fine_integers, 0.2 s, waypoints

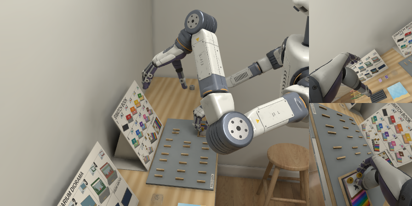R 439 -400 49, -1 -1 -100, 78 62 -1, 22, tips 15 28 125, 24 65 125, 6 65 125, -10 40 66, -22 39 59. L 519 247 549, 0 0 -100, -100 0 0, 96, tips 15 12 123, 21 -106 124, 4 -106 125, -13 -107 122, -28 -104 102. Base. Camera 329 1364 1015, 18 -89 -42, -98 -19 -2
43926,-40049,4859,-13604,-28302,203,2178,1494,2804,12472,2357,6490,12511,630,6474,12531,-974,4024,6569,-2169,3943,5946,51875,24733,54852,-22218,22194,-5,9600,1502,1197,12309,2111,-10565,12424,398,-10618,12530,-1256,-10691,12154,-2815,-10436,10223,0,0,0

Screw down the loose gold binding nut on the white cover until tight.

43980,-40021,4908,-2017,-31345,-4,2087,1512,2805,12477,2349,6410,12521,629,6469,12534,-975,4027,6584,-2167,4008,5792,51872,24746,54849,-22225,22198,-13,9600,1501,1197,12309,2111,-10565,12424,398,-10618,12530,-1256,-10691,12154,-2816,-10436,10223,0,-11,0
